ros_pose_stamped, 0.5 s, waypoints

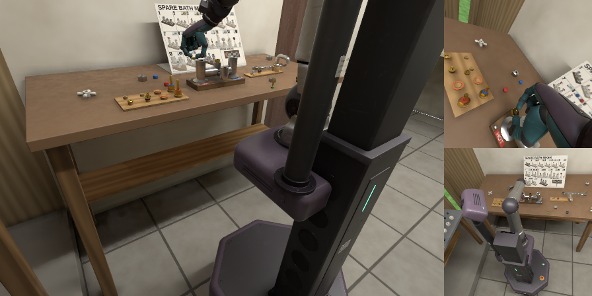R 509 90 951, 0 1 -100, 87 50 1, 6, tips 18 29 107, 19 56 109, 6 45 64, -10 42 58, -22 41 52. Base. Camera -298 524 1151, 69 -50 -53, -56 -83 5
pose: {position: {x: 0.5089, y: 0.0895, z: 0.9513}, orientation: {x: -0.501, y: -0.865, z: -0.004, w: 0.001}}
gripper: {position: 0.0062}
thumb: {thumb_x: 0.0178, thumb_y: 0.0293, thumb_z: 0.1070}
index: {index_x: 0.0188, index_y: 0.0564, index_z: 0.1088}
middle: {middle_x: 0.0063, middle_y: 0.0446, middle_z: 0.0642}
ring: {ring_x: -0.0100, ring_y: 0.0419, ring_z: 0.0575}
little: {little_x: -0.0215, little_y: 0.0411, little_z: 0.0523}
base: {forward: 0.0000, left: 0.0000, turn_left: 0.000}

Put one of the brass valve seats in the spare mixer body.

pose: {position: {x: 0.5211, y: -0.0714, z: 0.9591}, orientation: {x: -0.673, y: -0.740, z: -0.002, w: 0.001}}
gripper: {position: 0.0000}
thumb: {thumb_x: 0.0174, thumb_y: 0.0314, thumb_z: 0.1053}
index: {index_x: 0.0190, index_y: 0.0523, index_z: 0.1065}
middle: {middle_x: 0.0063, middle_y: 0.0442, middle_z: 0.0644}
ring: {ring_x: -0.0106, ring_y: 0.0424, ring_z: 0.0569}
little: {little_x: -0.0207, little_y: 0.0407, little_z: 0.0529}
base: {forward: 0.0000, left: 0.0001, turn_left: 0.000}
